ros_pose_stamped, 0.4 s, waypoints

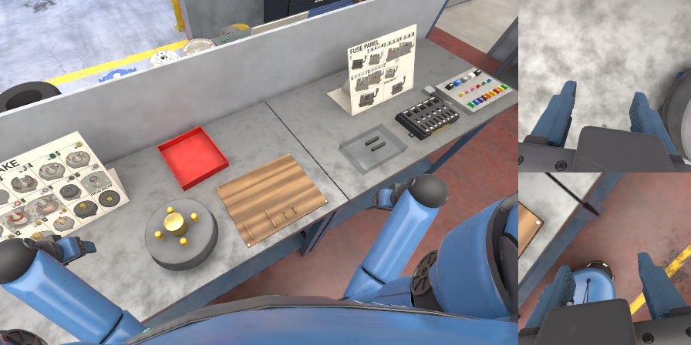R 345 -432 167, 26 -9 -96, -34 -94 0, 69. L 346 432 188, 31 13 -94, 34 -94 -2, 59. Base. Camera 99 -12 850, 53 -9 -84, -17 -99 0
right_pose: {position: {x: 0.3446, y: -0.4315, z: 0.1669}, orientation: {x: 0.976, y: -0.169, z: 0.138, w: 0.023}}
right_gripper: {position: 0.0690}
left_pose: {position: {x: 0.3462, y: 0.4319, z: 0.1879}, orientation: {x: -0.971, y: -0.167, z: -0.167, w: 0.039}}
left_gripper: {position: 0.0594}
base: {forward: 0.0000, left: 0.0000, turn_left: 0.000}

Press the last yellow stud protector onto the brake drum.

finished: true
